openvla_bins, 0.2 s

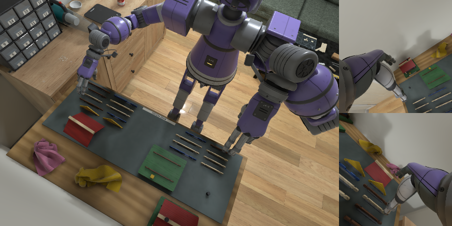R -394 -136 954, -33 58 74, -28 69 -67, 96, tips 15 -12 123, 23 106 124, 6 106 125, -10 40 66. L 184 54 552, -11 46 88, 45 -77 45, 96, tips 15 12 123, 23 -106 124, 6 -106 125, -10 -40 66. Base. Camera 970, 11 -46 -88

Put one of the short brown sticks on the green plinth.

133 120 145 136 156 129 255 128 128 128 128 128 128 128 128 128 128 128 128 128 128 128 128 128 128 255 128 128 128 128 128 128 128 128 128 128 128 128 128 128 128
